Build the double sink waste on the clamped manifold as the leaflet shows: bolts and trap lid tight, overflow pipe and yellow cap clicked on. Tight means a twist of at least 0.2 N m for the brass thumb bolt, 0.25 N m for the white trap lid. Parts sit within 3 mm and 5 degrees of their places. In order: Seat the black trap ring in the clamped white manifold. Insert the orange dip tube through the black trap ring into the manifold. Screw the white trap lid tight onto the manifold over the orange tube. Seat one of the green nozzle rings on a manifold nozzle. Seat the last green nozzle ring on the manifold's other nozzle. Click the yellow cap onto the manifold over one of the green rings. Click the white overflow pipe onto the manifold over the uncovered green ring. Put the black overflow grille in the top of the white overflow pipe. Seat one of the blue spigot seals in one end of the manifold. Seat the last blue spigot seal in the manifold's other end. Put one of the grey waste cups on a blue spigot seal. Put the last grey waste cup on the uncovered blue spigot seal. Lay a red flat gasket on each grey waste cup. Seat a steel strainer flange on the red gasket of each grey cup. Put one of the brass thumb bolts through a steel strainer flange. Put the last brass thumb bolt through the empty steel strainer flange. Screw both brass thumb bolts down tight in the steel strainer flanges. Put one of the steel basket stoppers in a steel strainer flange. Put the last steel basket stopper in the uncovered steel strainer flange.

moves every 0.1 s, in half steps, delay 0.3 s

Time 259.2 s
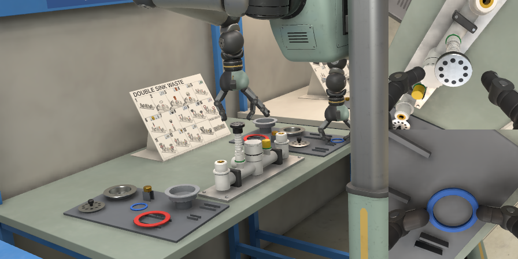C514 R625656766500600500599500487045t500467629i523592638m500530630r477592637e665520758 L522600671500600500402500518061t500540645i523400631m500461646r477404635e466497636

R499476498 L464568439
R500474500 L471570450r500498498
R501484498i500501499r500497502 L484558468
Rr500495503 L494544484
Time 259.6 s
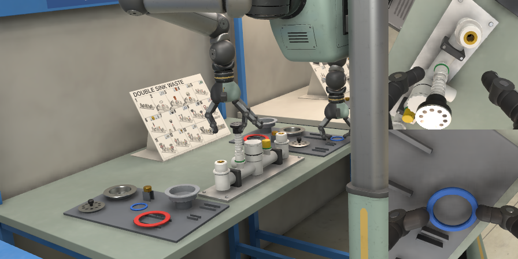C514 R625653766500600500599500487044t500467630i523590639m500530630r477588640e667518757 L514610657500600500402500518061t500541645i523400632m500461646r477402633e459505621

L498522493r500497498
hold
Lr500496497
Lr500496496
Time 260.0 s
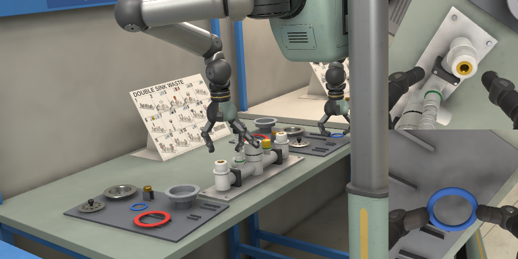C514 R625651766500600500599500487044t500467630i523588641m500530630r477585642e668517757 L511620653500600500402500518061t500541645i523400632m500461646r477403634e458513617

hold
Lr500497497
Lr500498498
L499500496
hold
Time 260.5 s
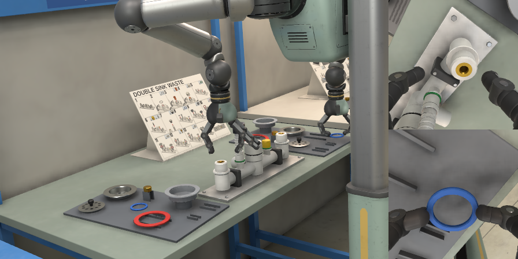C514 R625651766500600500599500487044t500467630i523587641m500530630r477584642e668517757 L511620653500600500402500518061t500541645i523400631m500461646r477401632e458513617

hold
Lr500497498
hold
Lt500502501m500498501
Lt500511503m500489502
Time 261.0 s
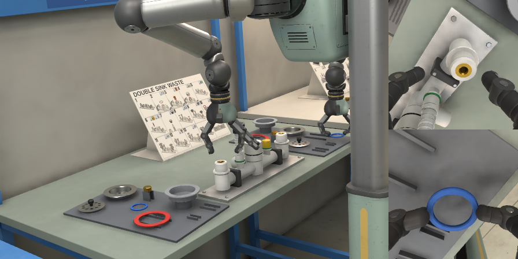C514 R625651766500600500599500487044t500467630i523587641m500530630r477584642e668517757 L511620653500600500402500518061t500541645i523400631m500461646r477401632e458513616

Lt500522503m500477502r500498498
Lt500527501m500471500
Lt500524499m500475498
Lt500514498r500499499
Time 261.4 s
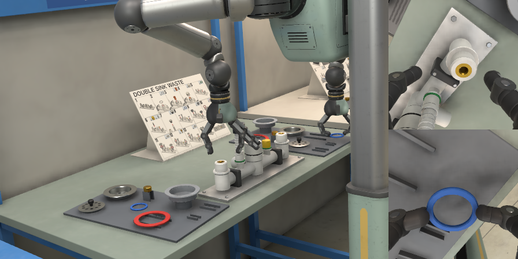C514 R625651766500600500599500487044t500467630i523587641m500530630r477584642e668517757 L511620653500600500402500518082t500550647i523400631m500451649r477399631e458513616

Lt500510497
Lt500505498
hold
R495490494
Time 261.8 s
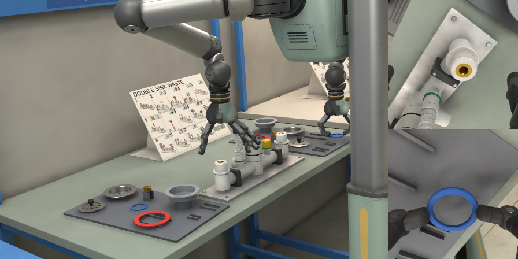C514 R625651766500600500599500487044t500467630i523587641m500530630r477584642e668517757 L511620653500600500402500518126t500573646i523400631m500426647r477398629e458513616

R488476490
R473462479
R454458465
R438456455
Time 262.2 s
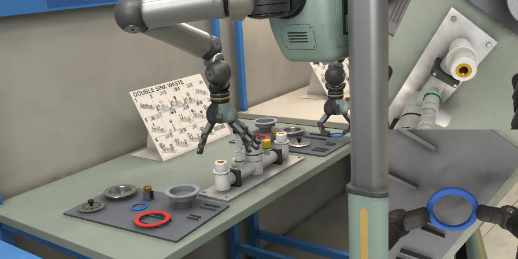C514 R624649765500600500599500487044t500467630i523587641m500530630r477584642e669517756 L511620653500600500402500518126t500576645i523400631m500426647r477398629e458513616

R432456448
R427456445
R427462445
R424466446
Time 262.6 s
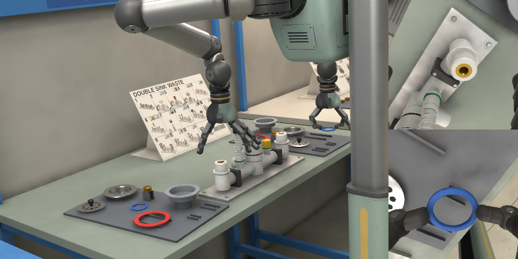C514 R611639757500600500599500487044t500467630i523587641m500530630r477584642e667516758 L511620653500600500402500518126t500576645i523400631m500426647r477398629e458513616

R421470443e422512537
R423474444
R420476445
R420480441498502499500
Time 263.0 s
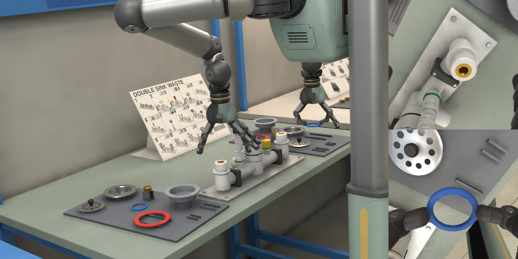C514 R593631744500600500599500487044t500467630i523587641m500530630r477584642e654519764 L511620653500600500402500518126t500576645i523400631m500426647r477398629e458513616

R420480441
R427484445
R432490447e394510504
R448502457
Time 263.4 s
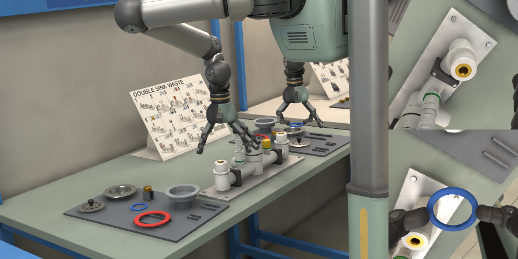C514 R577628733500600499599500486044t500467630i523587641m500530630r477584642e632523770 L511620653500600500402500518126t500576645i523400631m500426647r477398629e458513617

R471518477
R488522490
hold
hold
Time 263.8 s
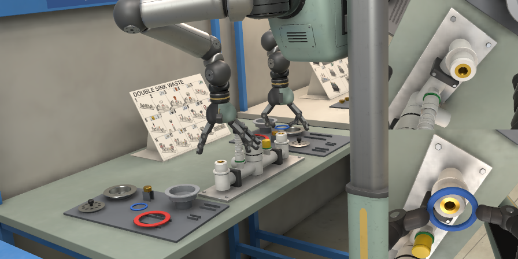C514 R565628725500600499599500486044t500467630i523587641m500530630r477584642e615526770 L511620653500600500402500518126t500576645i523399631m500426647r477398629e458513617

hold
hold
R502502494
R502504492
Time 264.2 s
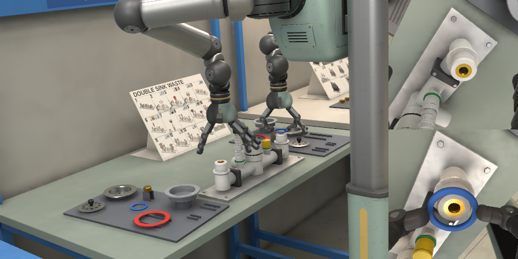C514 R565630724500600499599500486044t500467630i523587641m500530630r477584642e614527769 L511620653500600500402500518126t500576645i523399631m500426647r477398629e458513617

R502504494
R501504496 L502498499
R502502499
hold
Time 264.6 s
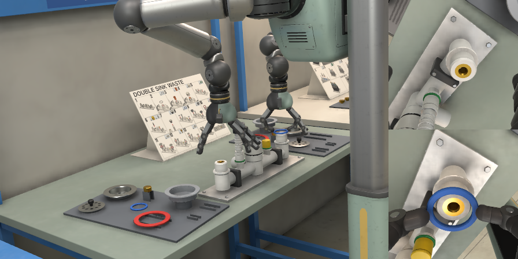C514 R565631724500600499599500486044t500467630i523587641m500530630r477584642e614528769 L511620653500600500402500518126t500576645i523399631m500426647r477398629e458513616

hold
R501498498
hold
R501500498
R501502496
R501504496
R501504498
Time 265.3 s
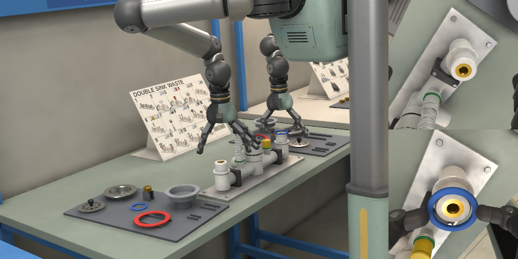C514 R565631724500600499599500486044t500467630i523587641m500530630r477584642e614528769 L511620653500600500402500518126t500576645i523399631m500426647r477398629e458513617

R501504498
R501504498
hold
hold
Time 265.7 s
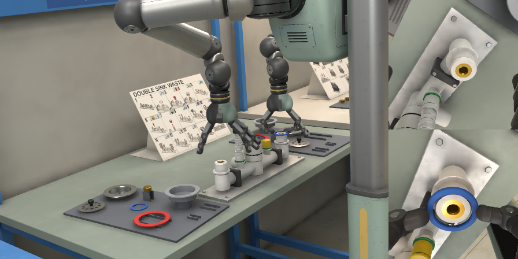C514 R565632724500600499599500486044t500467629i523587641m500530630r477584642e614529769 L511620653500600500402500518126t500576645i523399631m500426647r477398629e458513617

R501500498
hold
hold
hold
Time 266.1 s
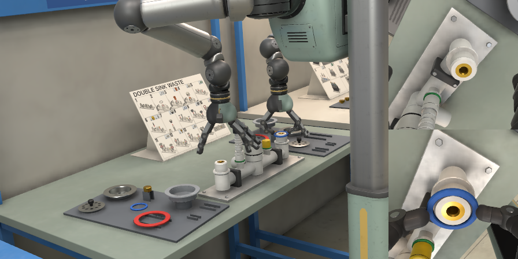C514 R565633723500600499599500486044t500467629i523587641m500530630r477584642e614529769 L511620653500600500402500518126t500576645i523399631m500426647r477398629e458513617

R502500501
R502502501
R502504499
R503504497
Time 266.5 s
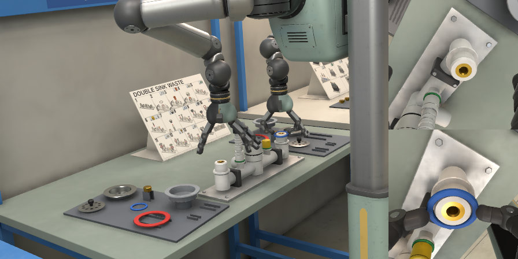C514 R565633724500600499599500486044t500467629i523587641m500530630r477584642e614529769 L511620653500600500402500518126t500576645i523399631m500426647r477398629e458513617

R501504496
hold
hold
hold
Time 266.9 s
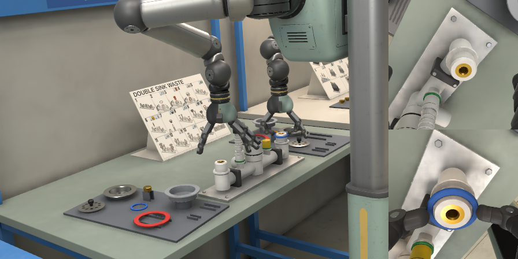C514 R565634724500600499599500486044t500467629i523587641m500530630r477584642e614530769 L511620653500600500402500518126t500576645i523399631m500426647r477398629e458513617

R501504498
R501508498
R502510499
R502510499
R502508499
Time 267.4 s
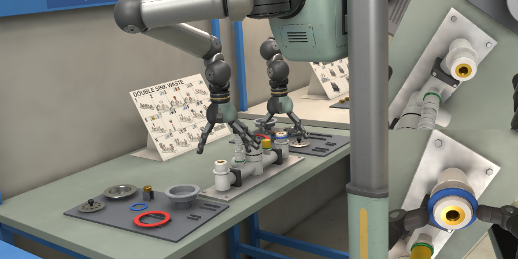C514 R565635724500600499599500486044t500467629i523587641m500530630r477584642e614530769 L511620653500600500402500518126t500576645i523399630m500426647r477398629e458513617

R501506498
hold
R501500498
hold
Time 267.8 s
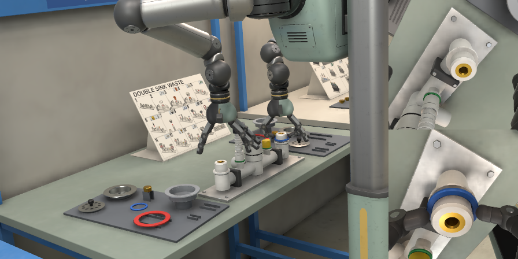C514 R565637724500600499599500486044t500467629i523587641m500530630r477584642e614532768 L511620653500600500402500518126t500576645i523399630m500426647r477398629e458513617

hold
Rt500502499i500502499m500498500r500499500
Rt500499500i500501500m500499500r500499500
Rt500499501m500501500r500501500
Rt500499502r500501500
R501496498t500497504i500504497m500504503r500505497
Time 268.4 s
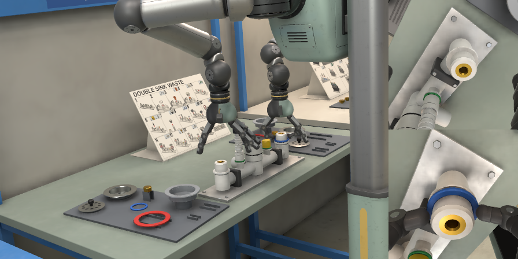C514 R565637724500600499599500486045t500467629i523588641m500530630r477583643e614532768 L511620653500600500402500518126t500576645i523399630m500426647r477398629e458513617

R501492498i500506496m500505504r500511493
R501492498t500498501i500511492r500512492
R502490501i500509493r500512491
R502480501i500505496r500508493
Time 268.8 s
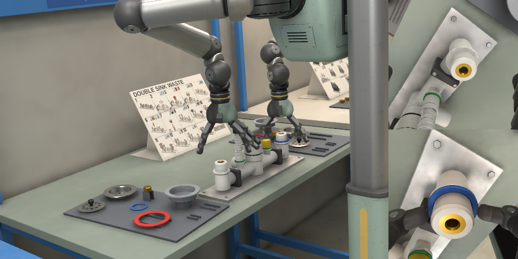C514 R565637724500600499599500486050t500465633i523588641m500533633r477588640e614531768 L511620653500600500402500518126t500576645i523399630m500426647r477398629e458513617

R501468498i500504497r500506495
R501460496t500499500i500505496
R503458497502500499500r500502498
R501472498i500504497
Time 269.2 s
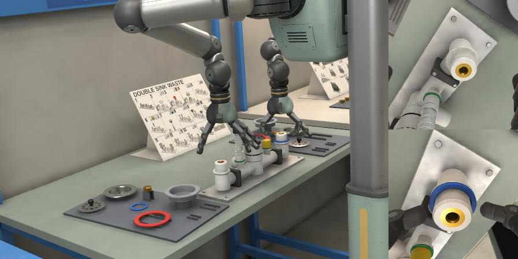C514 R565633724500600499599500486053t500464633i523594637m500535634r477600631e615529769 L511620653500600500402500518126t500576645i523398630m500426647r477398629e458513617

R501490498500500500500i500504497
Ri500504496
Ri500504496
R501500498
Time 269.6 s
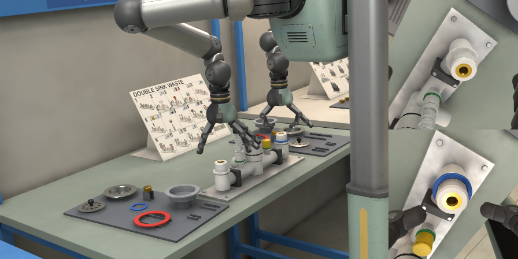C514 R565627724500600500599500486054t500463633i523599633m500535634r477602629e614526770 L511620653500600500402500518126t500576645i523398630m500426647r477398629e458513617

Rt500495505i500503498m500505505
Rt500484511m500517511
Rt500473513i500504496m500527512
Rt500471508i500503498m500531507
Rt500477502m500519502
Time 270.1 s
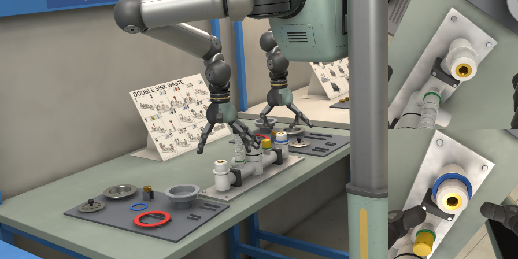C514 R565627724500600500599500486060t500461635i523600632m500538637r477602629e614527770 L511620653500600500402500518126t500576645i523398630m500426647r477398629e458513617

Rt500487499m500511499
Rt500493499
Rm500503500
hold
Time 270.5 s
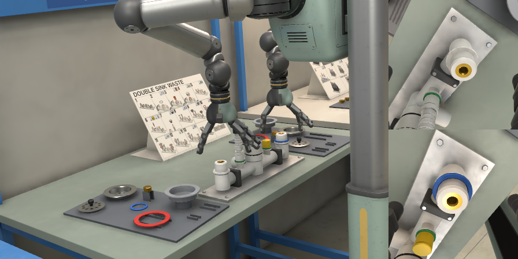C514 R565627724500600500599500486124t500429646i523603629m500570647r477602629e614527770 L511620653500600500402500518126t500576645i523398630m500426647r477398629e458513617

R502498501t500502500m500497500 L500498494500496500500t500498500i500499499m500502500
R500498513t500505500m500495500 L489494480500482500500t500494500m500506500e496490478
R500498529m500495500 L477490464500464500500t500491500m500509500
R501500544t500502500i500501499m500497501r500500501e526486504 L469486451500446500500t500490499m500510499
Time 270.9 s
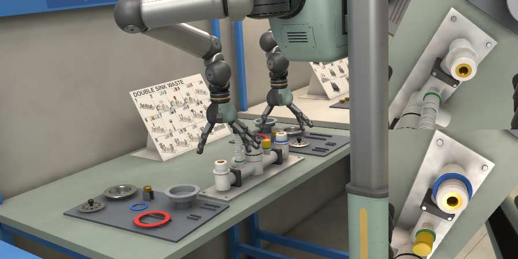C514 R565627724500600500599500486126t500425645i523602630m500574647r477602629e615527770 L511620653500600500402500518126t500576645i523398630m500426647r477398629e458513616

R502500557t500505502i500499501m500491503r500497503e532478505 L461484442500434500500t500490499m500510499
R501500567t500499500i500501499m500499500r500500501 L455486447500428500500t500492500m500510500
R497500574t500503501i500501499m500495501r500499501 L453486455500424500500t500493500m500510500
R497502574t500506501i500498502m500492501r500496503 L452486459500426500500t500494500m500511500
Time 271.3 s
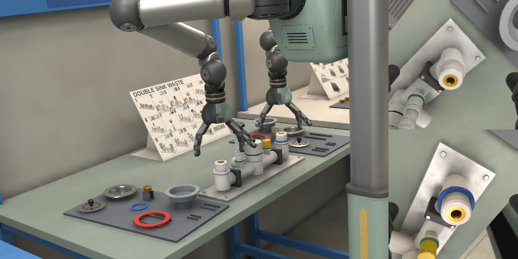C514 R565627732500600500599500486121t500429645i523601630m500568647r477603629e620524770 L505618645500600500401500486110t500565645i523399631m500437647r477398629e455510601

R498502579t500500499i500502498m500503499r500501499 L452488459500426500500t500494500m500511500e508486417
R499502575m500506498 L452492465498426501500t500493500m500512495
R500502577r500507494 L448494472498424501500t500492500m500512491
R498502577i500503497r500504496 L446494478500424500500t500491500m500506494
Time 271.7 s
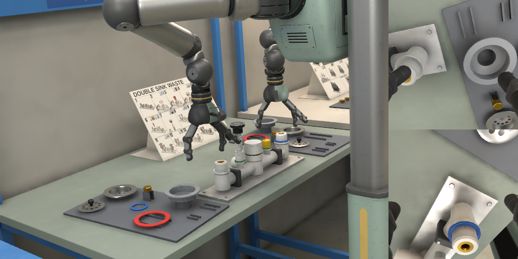C514 R565628748500600500599500486110t500433647i523600632m500561649r477598634e626521771 L495615635500600500424501435090t500558645i523399631m500450647r477398629e457508580

R498502577 L445496482500426500500t500491497m500504493
R501502573 L443498487500426500500t500491494m500502495
R502502571i500504497 L443502494500424500500t500491491m500502496e508498481
R501502573 L442506497499426502500e502498494
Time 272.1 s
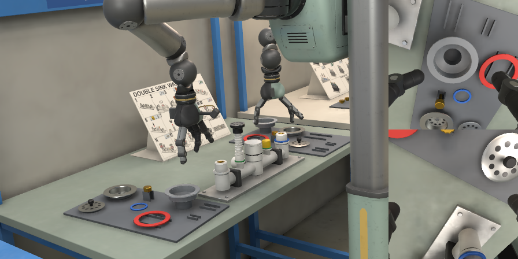C514 R564629765500600499599500486119t500431645i523600631m500568647r477602630e628520771 L483614629500600500472500404069t500549645i523399631m500463639r477398629e460507568

R499504579i500502498 L439510503499424502500t500495493e499500504
R498504577 L439516507500426500500m500501500
R498500577 L438520511500426500500t500499503i500499499m500505499r500502501
R498500577 L440526511499426502500t500502502i500498498m500500499r500499500
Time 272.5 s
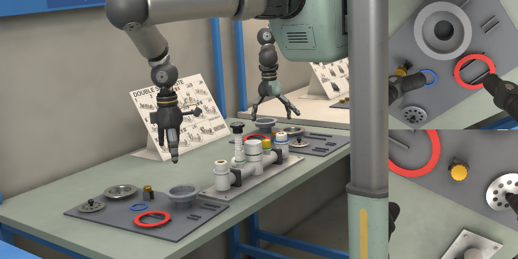C514 R564629782500600500599500486120t500431645i523602629m500568647r477603629e626520771 L470615628500600500529500404056t500539637i523399631m500465635r477398629e461507565

R498502577 L441536516499426502500t500501500m500500499
R499500573 L441550524502428501500m500497500e487520544
R497500572 L442564527502430501500t500499497i500497497
R498500568 L453576526499444502500m500499501
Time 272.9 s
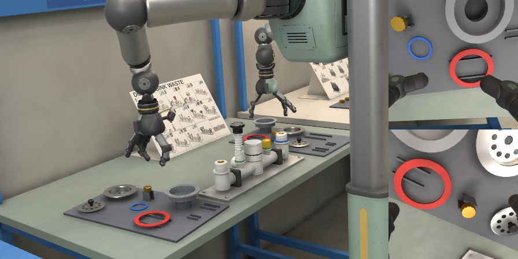C514 R563630799500600499599500486120t500430645i523602629m500568647r477603629e619521771 L456621631500600499576499435053t500538636i523400631m500467634r477398629e459511569

R500502563 L467582521501460502500e496558549
R500502548 L483572514501480502500e502556534
R500500529 L494554505501492502500e503540526
R503498511 L502528501
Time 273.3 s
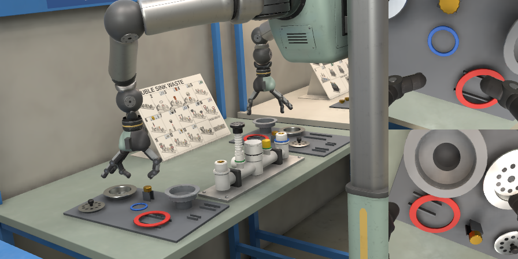C514 R563631815500600499599500486120t500430645i523602629m500568647r477603629e608523770 L444636637501600499597499477054t500537633i523399631m500465634r477397629e457520581

L503506497
hold
L502498499500500500500
hold
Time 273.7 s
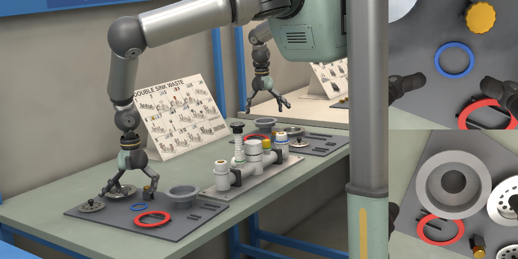C514 R562631822500600500599500486120t500430645i523602629m500568647r477603629e603524768 L443646638500600500599500484054t500536633i523399631m500465635r477397629e458525584

hold
R503500497 L500498500
R504500495
hold
